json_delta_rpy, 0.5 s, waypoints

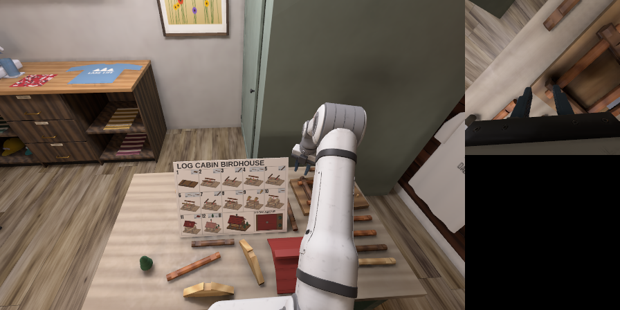R 677 -215 86, 0 -1 -100, -61 -79 1, 36. Base. Head -4 42. Camera 8 145 793, 75 -5 -66, -6 -100 0

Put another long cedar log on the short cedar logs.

{"arm": {"position": {"x": 2.5, "y": 140.8, "z": -20.5}, "rotation": {"roll": 0.4, "pitch": -0.1, "yaw": -36.1}}, "base": {"forward": 0.3, "left": 0.0, "turn_left": 0.0}}
